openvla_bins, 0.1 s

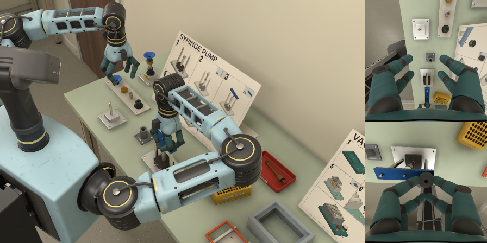R -51 73 1210, -7 75 66, 63 55 -55, 21, tips 18 -18 131, 19 19 131, -19 6 127, -19 -6 127. L -207 -155 1322, -2 70 72, 82 -40 42, 49, tips 19 33 131, 19 -33 131, -19 -33 131, -19 33 131. Base. Camera 1069, 0 -71 -70

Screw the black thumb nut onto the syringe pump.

128 126 130 128 160 159 15 128 128 128 128 128 128 128 128 128 128 128 128 128 128 128 128 128 128 113 128 128 128 128 128 128 128 128 128 128 128 128 128 128 128
